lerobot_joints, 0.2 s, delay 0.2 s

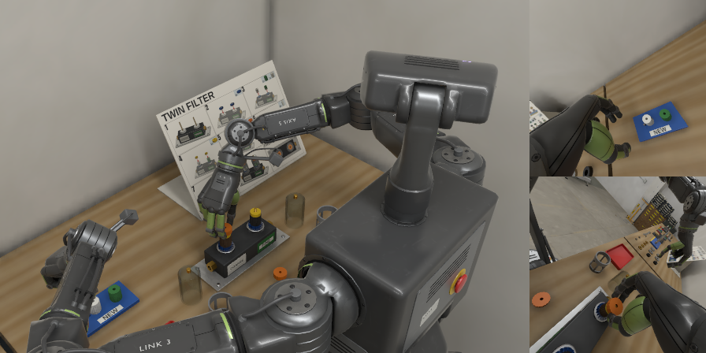R joints 85 29 -95 85 -62 60 119, 462 -32 945, 0 0 -100, -28 96 0, 26, tips 15 26 124, 23 67 125, 6 66 124, -10 40 63, -21 40 57. L joints 87 63 -95 108 53 -64 65, 527 305 971, 0 0 -100, -99 -17 0, 47, tips 15 -16 124, 24 -78 125, 6 -77 125, -10 -40 66, -22 -39 60. Torso joints 455. Base. Camera -261 610 1862, 53 -57 -62, -73 -69 1
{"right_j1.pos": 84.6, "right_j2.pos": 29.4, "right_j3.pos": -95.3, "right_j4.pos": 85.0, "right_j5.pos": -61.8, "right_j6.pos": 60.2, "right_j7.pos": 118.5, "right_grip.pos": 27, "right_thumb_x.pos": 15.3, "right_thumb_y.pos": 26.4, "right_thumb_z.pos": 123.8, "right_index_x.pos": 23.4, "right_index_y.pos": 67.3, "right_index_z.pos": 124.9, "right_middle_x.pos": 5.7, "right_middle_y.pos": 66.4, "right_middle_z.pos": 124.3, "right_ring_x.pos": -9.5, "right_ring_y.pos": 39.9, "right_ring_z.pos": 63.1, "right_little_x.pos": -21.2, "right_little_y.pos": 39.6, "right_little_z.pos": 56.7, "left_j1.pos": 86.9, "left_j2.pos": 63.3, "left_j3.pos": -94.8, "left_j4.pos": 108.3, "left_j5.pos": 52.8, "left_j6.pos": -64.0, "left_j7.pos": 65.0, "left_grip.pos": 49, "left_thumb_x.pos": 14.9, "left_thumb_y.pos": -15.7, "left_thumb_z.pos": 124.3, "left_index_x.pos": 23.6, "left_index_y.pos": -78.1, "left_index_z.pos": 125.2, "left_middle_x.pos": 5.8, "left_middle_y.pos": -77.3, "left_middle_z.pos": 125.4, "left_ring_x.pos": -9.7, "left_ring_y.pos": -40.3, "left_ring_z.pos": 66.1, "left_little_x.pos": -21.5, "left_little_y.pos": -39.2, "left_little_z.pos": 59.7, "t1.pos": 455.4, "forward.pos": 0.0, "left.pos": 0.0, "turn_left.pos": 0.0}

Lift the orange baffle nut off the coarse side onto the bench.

{"right_j1.pos": 83.9, "right_j2.pos": 13.0, "right_j3.pos": -93.2, "right_j4.pos": 61.7, "right_j5.pos": -57.6, "right_j6.pos": 93.3, "right_j7.pos": 73.4, "right_grip.pos": 11, "right_thumb_x.pos": 17.1, "right_thumb_y.pos": 45.6, "right_thumb_z.pos": 118.2, "right_index_x.pos": 22.4, "right_index_y.pos": 56.8, "right_index_z.pos": 121.8, "right_middle_x.pos": 5.8, "right_middle_y.pos": 57.6, "right_middle_z.pos": 121.2, "right_ring_x.pos": -9.4, "right_ring_y.pos": 39.9, "right_ring_z.pos": 58.3, "right_little_x.pos": -20.8, "right_little_y.pos": 39.6, "right_little_z.pos": 53.9, "left_j1.pos": 86.9, "left_j2.pos": 63.4, "left_j3.pos": -94.8, "left_j4.pos": 108.4, "left_j5.pos": 52.8, "left_j6.pos": -64.1, "left_j7.pos": 65.0, "left_grip.pos": 49, "left_thumb_x.pos": 15.1, "left_thumb_y.pos": -15.5, "left_thumb_z.pos": 124.3, "left_index_x.pos": 23.6, "left_index_y.pos": -78.2, "left_index_z.pos": 125.1, "left_middle_x.pos": 5.8, "left_middle_y.pos": -77.5, "left_middle_z.pos": 125.4, "left_ring_x.pos": -9.7, "left_ring_y.pos": -40.4, "left_ring_z.pos": 66.7, "left_little_x.pos": -20.5, "left_little_y.pos": -39.3, "left_little_z.pos": 59.3, "t1.pos": 455.4, "forward.pos": 0.0, "left.pos": -0.1, "turn_left.pos": 0.0}
